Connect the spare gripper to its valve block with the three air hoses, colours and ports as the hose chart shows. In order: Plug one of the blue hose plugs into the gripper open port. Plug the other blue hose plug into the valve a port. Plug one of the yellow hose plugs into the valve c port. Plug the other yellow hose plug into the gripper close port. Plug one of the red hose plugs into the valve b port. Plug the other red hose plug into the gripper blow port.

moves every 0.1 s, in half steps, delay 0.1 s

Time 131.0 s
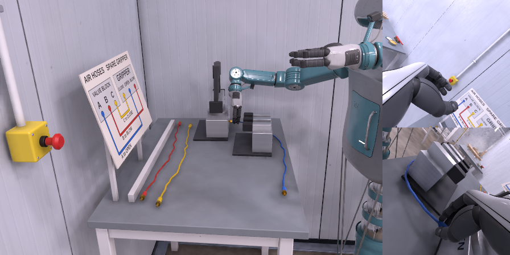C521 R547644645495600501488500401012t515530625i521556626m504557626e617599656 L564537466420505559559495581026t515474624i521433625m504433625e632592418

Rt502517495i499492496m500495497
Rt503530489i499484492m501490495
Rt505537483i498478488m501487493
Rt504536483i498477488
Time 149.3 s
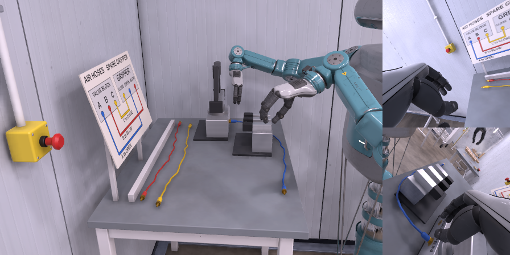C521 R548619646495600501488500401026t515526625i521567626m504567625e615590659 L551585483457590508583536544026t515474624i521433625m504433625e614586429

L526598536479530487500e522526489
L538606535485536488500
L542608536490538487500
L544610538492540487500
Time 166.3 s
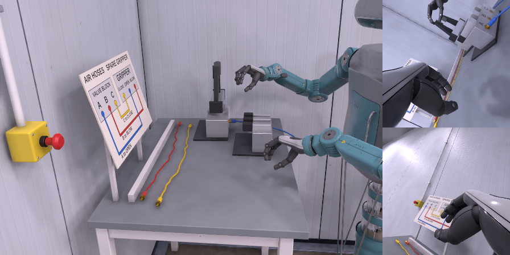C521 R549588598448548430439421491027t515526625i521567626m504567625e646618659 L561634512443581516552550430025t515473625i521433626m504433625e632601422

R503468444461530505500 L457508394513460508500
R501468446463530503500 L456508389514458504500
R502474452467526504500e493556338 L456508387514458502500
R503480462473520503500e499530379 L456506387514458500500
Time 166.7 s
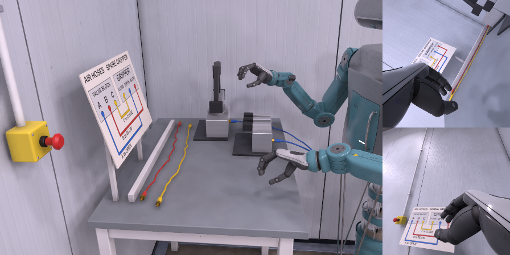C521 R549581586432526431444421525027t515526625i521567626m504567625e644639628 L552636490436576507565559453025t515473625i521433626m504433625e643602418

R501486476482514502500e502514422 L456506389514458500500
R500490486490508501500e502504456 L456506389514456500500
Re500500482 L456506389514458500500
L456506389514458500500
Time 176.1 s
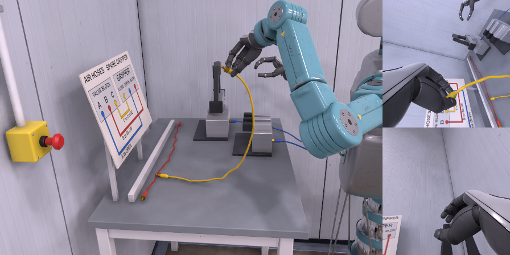C521 R566577611403516482476425562027t515526625i521567626m504567625e663643589 L527550491444582514513525404009t515465625i521441626m504441625e567566413

B480461514
B477453517
B474447520
B473444521
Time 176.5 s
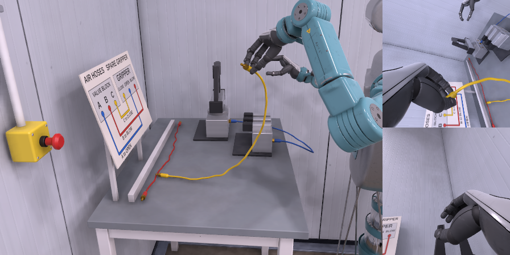C521 R577577617404516478474425561027t515526625i521567626m504567625e674643599 L543549496444582512516525405009t515465625i521441626m504441625e586566420

B473445521
B475448520
B477454517
B481462514
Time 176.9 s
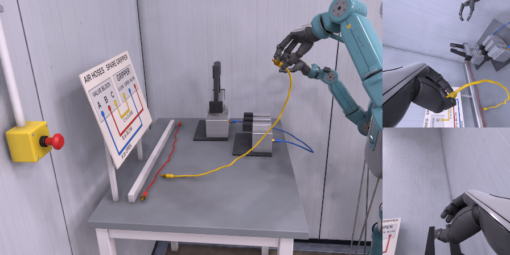C521 R593576628405516472470425559027t515526625i521567626m504567625e691643616 L567549505443582508522525406009t515465625i521441626m504441625e614566431

B486472511
L496502498 B492483507
hold
hold
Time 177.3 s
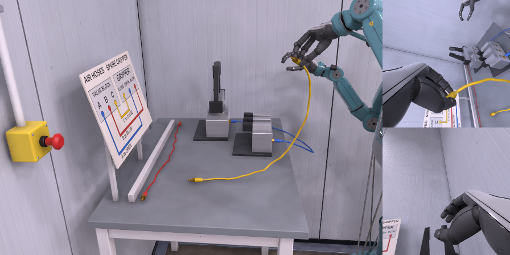C521 R601576634406515468468425558027t515526625i521567626m504567625e699643625 L579549510443582506526525407009t515465625i521441626m504441625e629566438

hold
hold
hold
hold
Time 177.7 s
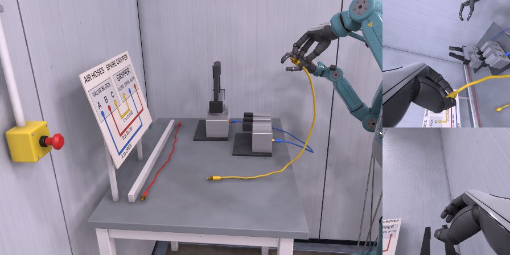C521 R600577633406516468468425558027t515526625i521567626m504567625e699643625 L578549510443582506526525407009t515465625i521441626m504441625e628566438

hold
L503502510500502500500
L505506525502504500500
L510514546504508499500
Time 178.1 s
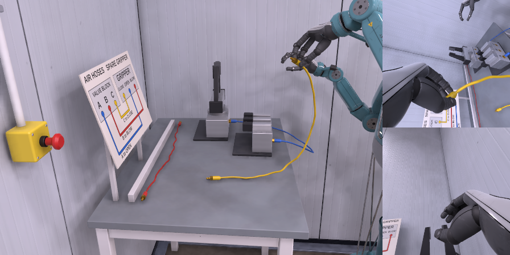C521 R601577634406516468468425558027t515526625i521567626m504567625e699643625 L579549510443582506525525406009t515465625i521441626m504441625e628566438

L514522566506512499500t501483494m501505498
L519528591506516499500
L522532608508520497500
L525536616508522497500
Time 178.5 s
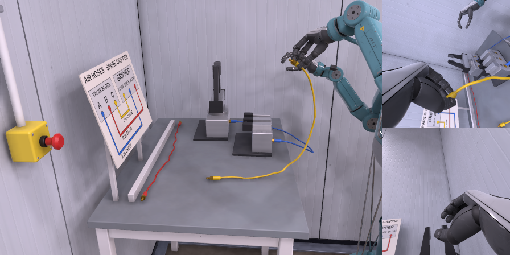C521 R601577634406516468468425558027t515526625i521567626m504567625e699643625 L581553524444582513518528406009t515465625i521441626m504441625e623567443

L525536618510522497500
L525536618510520497500
L525538618510520499500e451522570
L525538618510522499500
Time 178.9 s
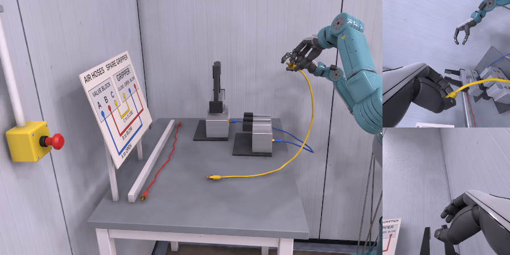C521 R601577634406516468468425558027t515526625i521567626m504567625e699643625 L587561548449582526505533406009t515465625i521441626m505440625e611572456

L525536618510522499500
L523538616508520497500
L522544614506520499500
L519554605500516500500
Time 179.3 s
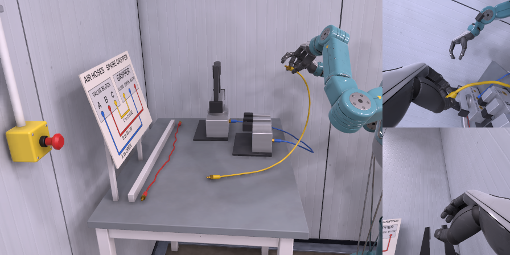C521 R601577634406516468468425558027t515526625i521567626m504567625e699643625 L592569573455581539491539408009t515465625i521441626m505440625e602577473

L514566595494512501500
L510578582486506500500
L507590573478502501500
L505598569473500503500
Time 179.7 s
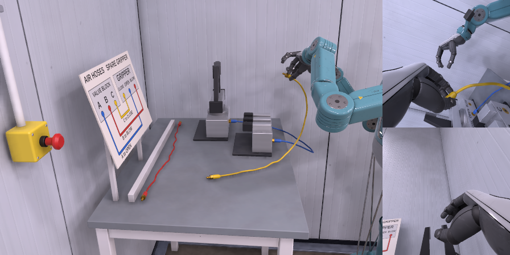C521 R601577634406516468468425558027t515526625i521567626m504567625e699643625 L595582594459582539483535408009t514465624i521442626m505440625e598583490

L503602567471500504500
L502600565471500504500
L502598561473498505500
L501586555477498503500
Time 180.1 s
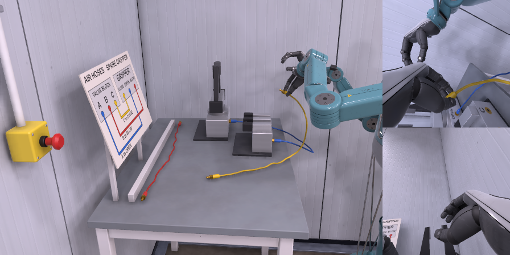C521 R601577634406516468468425558027t515526625i521567626m504567625e699643625 L597603607457588522482516403009t514465624i521442626m505440625e598587507

L502570545482498502500
L500548530486500502500
L500530516492500501500
L499514508496500501500
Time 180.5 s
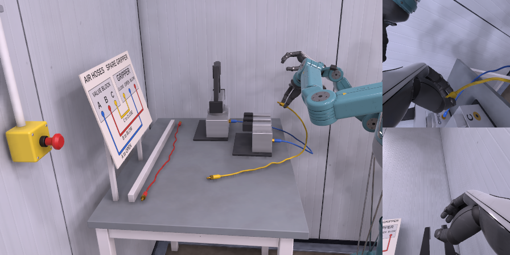C521 R601577634406516468468425558027t515526625i521567626m504567625e699643625 L597618616456589509483502401009t514465624i521442626m505440625e601590519

hold
L500500500500500500500
hold
Lt503483494
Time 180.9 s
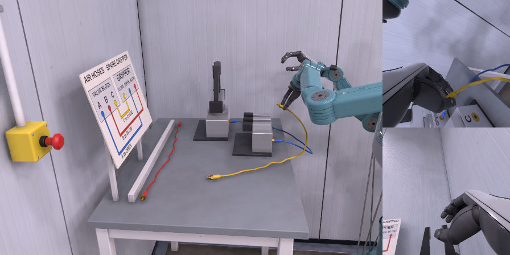C521 R601577634406516468468425558027t515526625i521567626m504567625e699643625 L597620617455589508483500401009t514465624i521442626m505440625e602590521

hold
hold
hold
hold
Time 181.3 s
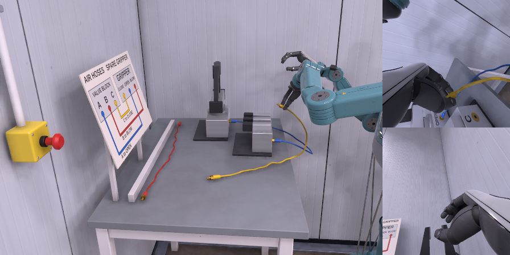C521 R601577634406516468468425558027t515526625i521567626m504567625e699643625 L597620617455589508483500401009t515465624i521441626m505440625e602590521

hold
L498510498499500494500e499498496
L497524494498498486500
L491546489496498471500
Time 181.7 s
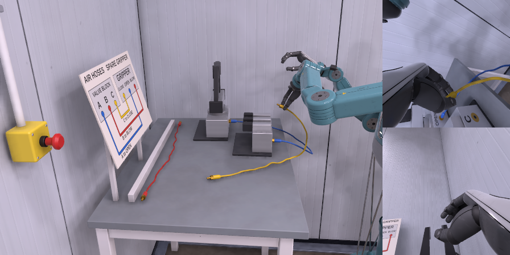C521 R601577634406516468468425558027t515526625i521567626m504567625e699643625 L597620617457590507483500401009t515465624i521441626m505440625e602590521

L490564485495496459500
L486574482494496455500
L484574482493496457500
L477562487494498467500
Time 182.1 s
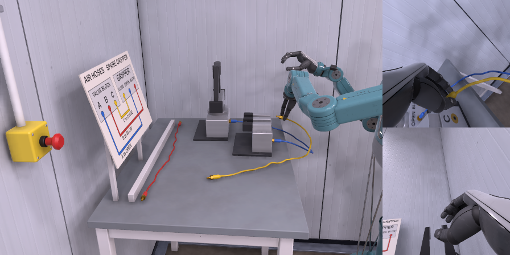C521 R601577634406516468468425558027t515526625i521567626m504567625e699643625 L596633614480598503486500401009t515465624i521441626m505440625e603595518

L474546495497498477500
L474528499
L480514501
L484504502500500500500
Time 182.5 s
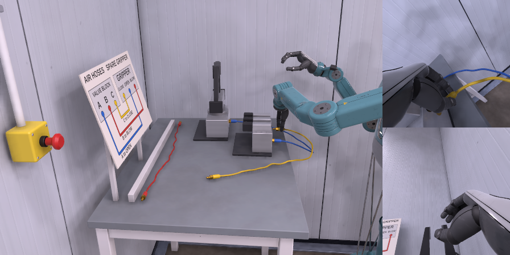C521 R601577634406516468468425558027t515526625i521567626m504567625e699643625 L592643612498600500487500401009t515465624i521441626m505440625e605599520

L490500503
hold
hold
hold
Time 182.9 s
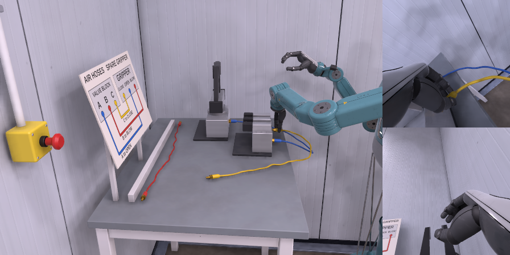C521 R601577634406516468468425558027t515526625i521567626m504567625e699643625 L590643613499600500487500401009t516465625i521441626m505441625e605599521

hold
hold
hold
hold
